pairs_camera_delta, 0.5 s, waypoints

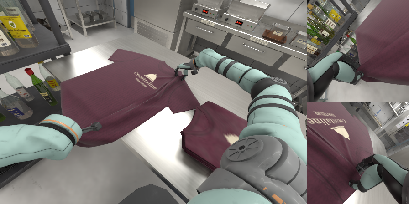R 159 -149 757, -12 63 76, -68 -61 40, 25, tips 13 21 103, 18 58 104, 4 59 104. L -277 121 425, -12 64 76, 73 57 -37, 0, tips 14 -39 102, 18 -49 105, 5 -44 103. Base. Head -35 40. Camera 473, 12 -64 -76

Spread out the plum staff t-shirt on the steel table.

R: position x=+0 y=+2 z=+3 rotation rx=-0.2 ry=-0.7 rz=-0.6 grip=+11 thumb thumb_x=+0 thumb_y=-4 thumb_z=+1 index index_x=+0 index_y=+4 index_z=+1 middle middle_x=+0 middle_y=+5 middle_z=+1 | L: position x=+0 y=-1 z=+1 rotation rx=-0.2 ry=+0.3 rz=-0.4 thumb thumb_x=+3 thumb_y=-26 thumb_z=-16 index index_x=-3 index_y=+22 index_z=-11 middle middle_x=+0 middle_y=+7 middle_z=-4 | base forward=+0 left=+0 turn_left=+0.1 | head pan=+0.1 tilt=+0.0
